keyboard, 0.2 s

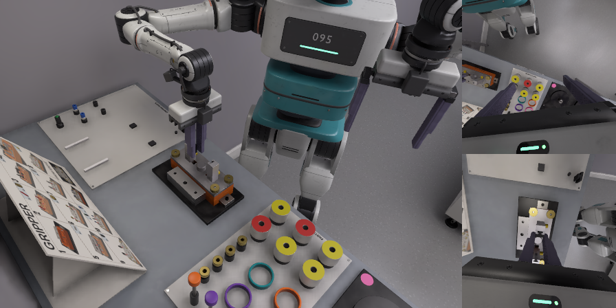R -46 648 657, 0 100 -1, 73 0 68, 20. L 349 439 526, 0 100 0, 96 0 -29, 128. Base. Camera 1613, 5 71 71, 100 -8 0

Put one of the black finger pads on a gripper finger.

R> f2 x20
